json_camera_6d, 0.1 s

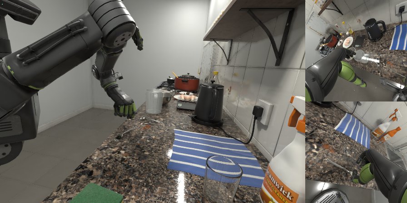R -121 74 642, -6 96 26, 91 16 -38, 12, tips 17 28 106, 17 66 108, 6 43 74, -10 40 66, -21 39 60. L -108 -271 732, -6 96 26, -83 9 -55, 96, tips 15 12 123, 21 -106 124, 4 -106 125, -13 -107 122, -28 -104 102. Camera 321, 6 -96 -26
{"right": {"position": [-0.121, 0.074, 0.642], "rotation": [0.406, -0.208, 0.890, 0.911, 0.161, -0.379], "gripper": 0.012, "thumb": [0.017, 0.028, 0.106], "index": [0.017, 0.066, 0.108], "middle": [0.006, 0.043, 0.074], "ring": [-0.010, 0.040, 0.066], "little": [-0.021, 0.039, 0.060]}, "left": {"position": [-0.108, -0.271, 0.732], "rotation": [0.552, 0.248, -0.796, -0.831, 0.090, -0.549], "gripper": 0.096, "thumb": [0.015, 0.012, 0.123], "index": [0.021, -0.106, 0.124], "middle": [0.004, -0.106, 0.125], "ring": [-0.013, -0.107, 0.122], "little": [-0.028, -0.104, 0.102]}}

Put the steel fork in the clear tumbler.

{"right": {"position": [-0.122, 0.085, 0.646], "rotation": [0.406, -0.209, 0.890, 0.911, 0.161, -0.378], "gripper": 0.011, "thumb": [0.016, 0.026, 0.106], "index": [0.018, 0.061, 0.106], "middle": [0.006, 0.043, 0.074], "ring": [-0.010, 0.040, 0.066], "little": [-0.021, 0.039, 0.059]}, "left": {"position": [-0.108, -0.271, 0.732], "rotation": [0.552, 0.248, -0.796, -0.831, 0.091, -0.548], "gripper": 0.096, "thumb": [0.015, 0.012, 0.123], "index": [0.021, -0.106, 0.124], "middle": [0.004, -0.106, 0.125], "ring": [-0.013, -0.107, 0.122], "little": [-0.028, -0.104, 0.102]}}
